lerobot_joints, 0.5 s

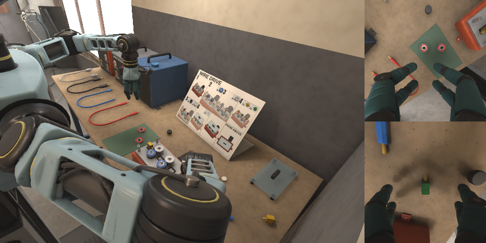R joints -51 107 18 120 -98 55 25, 358 -347 852, -1 0 -100, -95 -30 1, 112, tips 19 -66 131, 19 66 131, -19 66 131, -19 -66 131. L joints 91 45 -83 110 -87 97 -65, 438 149 1042, 0 0 -100, -64 -77 -1, 28, tips 19 22 131, 19 -22 131, -19 -21 131, -19 22 131. Torso joints 726. Base. Camera 92 -562 1456, 55 60 -58, 76 -65 6
{"right_j1.pos": -50.9, "right_j2.pos": 107.5, "right_j3.pos": 18.1, "right_j4.pos": 120.2, "right_j5.pos": -97.6, "right_j6.pos": 55.2, "right_j7.pos": 25.1, "right_grip.pos": 100, "right_thumb_x.pos": 18.6, "right_thumb_y.pos": -65.9, "right_thumb_z.pos": 131.1, "right_index_x.pos": 18.6, "right_index_y.pos": 65.8, "right_index_z.pos": 131.2, "right_middle_x.pos": -18.6, "right_middle_y.pos": 65.8, "right_middle_z.pos": 131.2, "right_ring_x.pos": -18.6, "right_ring_y.pos": -65.7, "right_ring_z.pos": 131.2, "left_j1.pos": 91.1, "left_j2.pos": 45.3, "left_j3.pos": -82.6, "left_j4.pos": 110.3, "left_j5.pos": -86.8, "left_j6.pos": 97.4, "left_j7.pos": -64.6, "left_grip.pos": 25, "left_thumb_x.pos": 18.7, "left_thumb_y.pos": 21.8, "left_thumb_z.pos": 130.9, "left_index_x.pos": 18.6, "left_index_y.pos": -22.2, "left_index_z.pos": 130.9, "left_middle_x.pos": -18.6, "left_middle_y.pos": -21.3, "left_middle_z.pos": 130.7, "left_ring_x.pos": -18.6, "left_ring_y.pos": 21.8, "left_ring_z.pos": 130.8, "t1.pos": 726.3, "forward.pos": 0.0, "left.pos": 0.0, "turn_left.pos": 0.0}

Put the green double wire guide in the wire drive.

{"right_j1.pos": -53.2, "right_j2.pos": 108.9, "right_j3.pos": 18.5, "right_j4.pos": 119.4, "right_j5.pos": -98.0, "right_j6.pos": 53.1, "right_j7.pos": 26.0, "right_grip.pos": 100, "right_thumb_x.pos": 18.6, "right_thumb_y.pos": -65.8, "right_thumb_z.pos": 131.2, "right_index_x.pos": 18.6, "right_index_y.pos": 65.7, "right_index_z.pos": 131.2, "right_middle_x.pos": -18.6, "right_middle_y.pos": 65.7, "right_middle_z.pos": 131.2, "right_ring_x.pos": -18.6, "right_ring_y.pos": -65.7, "right_ring_z.pos": 131.2, "left_j1.pos": 91.1, "left_j2.pos": 45.4, "left_j3.pos": -82.6, "left_j4.pos": 110.3, "left_j5.pos": -86.8, "left_j6.pos": 97.4, "left_j7.pos": -64.7, "left_grip.pos": 25, "left_thumb_x.pos": 18.7, "left_thumb_y.pos": 21.5, "left_thumb_z.pos": 131.0, "left_index_x.pos": 18.6, "left_index_y.pos": -23.2, "left_index_z.pos": 130.9, "left_middle_x.pos": -18.6, "left_middle_y.pos": -20.8, "left_middle_z.pos": 130.1, "left_ring_x.pos": -18.6, "left_ring_y.pos": 21.0, "left_ring_z.pos": 131.2, "t1.pos": 726.3, "forward.pos": -0.1, "left.pos": 0.0, "turn_left.pos": 0.0}
